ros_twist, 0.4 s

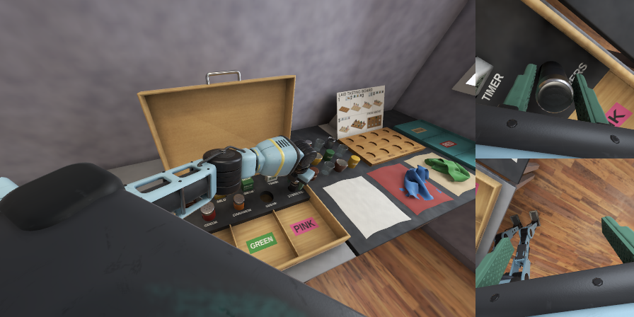R 409 -434 1238, 0 0 -100, 0 -100 0, 110. L 599 -2 879, 18 -8 -98, -39 -92 0, 45. Base. Head 26 43. Camera 89 36 1446, 66 32 -68, 43 -90 0

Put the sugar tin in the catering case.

right_twist: {linear: {x: 0.000, y: 0.000, z: 0.000}, angular: {x: 0.00, y: 0.00, z: 0.00}}
right_gripper: {position: 0.110}
left_twist: {linear: {x: -0.016, y: 0.012, z: 0.073}, angular: {x: 0.00, y: 0.00, z: 0.00}}
left_gripper: {position: 0.045}
cmd_vel: {linear: {x: 0.000, y: 0.000}, angular: {z: 0.000}}
head: {pan: 0.00, tilt: 0.00}
